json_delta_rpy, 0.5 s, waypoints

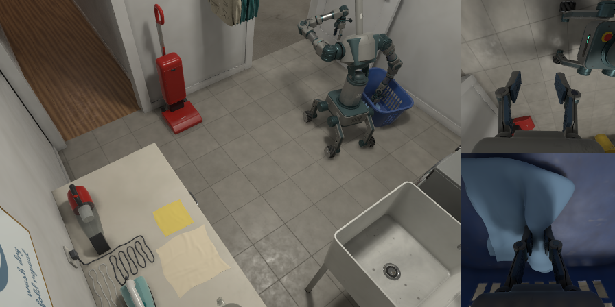R 163 -473 40, -1 0 -100, -100 -1 1, 15. L 428 -29 739, 0 -1 -100, -100 0 0, 55. Base. Camera -1594 1551 2310, 57 -19 -80, -31 -95 0

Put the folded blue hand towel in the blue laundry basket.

{"right": {"position": {"x": -0.9, "y": 1.2, "z": 1.8}, "rotation": {"roll": 0.1, "pitch": 0.1, "yaw": -0.7}, "grip": 0.09}, "left": {"position": {"x": 0.0, "y": -0.1, "z": -0.2}, "rotation": {"roll": 0.2, "pitch": -0.3, "yaw": -0.1}}, "base": {"forward": -0.2, "left": 0.3, "turn_left": 0.0}}
